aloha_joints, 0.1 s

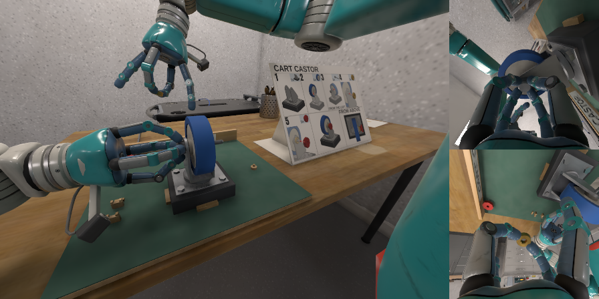R joints 76 58 -54 96 -74 83 99, 486 -172 194, -5 42 -91, -69 64 33, 16, tips 0 -16 110, 75 0 122, 0 14 110, -79 0 120. L joints 49 16 -56 83 -48 44 107, 366 -147 123, -30 -95 0, -17 5 -98, 16, tips 0 16 123, 15 0 123, 0 -14 123, -16 0 123. Torso joints 356. Base. Head -41 26. Camera 147 -61 227, 68 -60 -43, -66 -75 0
[0.860, 0.272, -0.972, 1.456, -0.842, 0.768, 1.860, 0.13, 0.000, 0.016, 0.123, 0.015, 0.000, 0.123, 0.000, -0.014, 0.123, -0.016, 0.000, 0.123, 1.320, 1.008, -0.939, 1.677, -1.293, 1.455, 1.732, 0.13, 0.000, -0.016, 0.110, 0.075, 0.000, 0.122, 0.000, 0.014, 0.110, -0.079, 0.000, 0.120, 0.356, 0.000, 0.000, 0.000, -0.722, 0.449]

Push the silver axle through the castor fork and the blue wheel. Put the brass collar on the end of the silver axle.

[0.850, 0.278, -0.980, 1.466, -0.833, 0.761, 1.879, 0.01, 0.000, 0.004, 0.117, 0.000, 0.000, 0.115, 0.000, 0.003, 0.114, 0.001, 0.000, 0.114, 1.204, 1.126, -0.846, 1.793, -1.187, 1.355, 1.765, 0.01, 0.000, -0.010, 0.107, 0.075, 0.000, 0.121, 0.000, 0.005, 0.104, -0.077, 0.000, 0.122, 0.356, 0.000, 0.000, 0.000, -0.721, 0.449]
